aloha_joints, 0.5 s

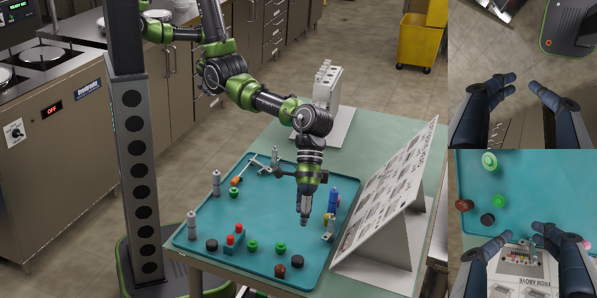R joints 70 15 80 -29 -69 -131, 210 -731 998, 0 2 -100, 43 90 2, 31, tips 0 -25 146, 12 23 147, -12 24 147. L joints 2 -27 109 0 -110 0, 249 226 911, 19 1 -98, -98 -4 -19, 20, tips 0 19 145, 12 -18 147, -12 -18 147. Torso joints 841. Base. Camera -266 -1610 1772, 25 82 -51, 96 -29 0
[0.036, -0.476, 1.897, 0.001, -1.923, 0.005, 0.16, 0.000, 0.019, 0.145, 0.012, -0.018, 0.147, -0.012, -0.018, 0.147, 1.230, 0.262, 1.400, -0.501, -1.196, -2.284, 0.25, 0.000, -0.025, 0.146, 0.012, 0.023, 0.147, -0.012, 0.024, 0.147, 0.841, 0.000, 0.000, 0.000]

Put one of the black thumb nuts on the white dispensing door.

[0.038, -0.475, 1.896, 0.000, -1.923, 0.003, 0.17, 0.000, 0.019, 0.145, 0.012, -0.018, 0.147, -0.012, -0.018, 0.147, 1.341, 0.496, 0.917, -0.564, -0.993, -2.128, 0.25, 0.000, -0.025, 0.146, 0.012, 0.023, 0.147, -0.012, 0.024, 0.146, 0.841, 0.000, 0.000, 0.000]
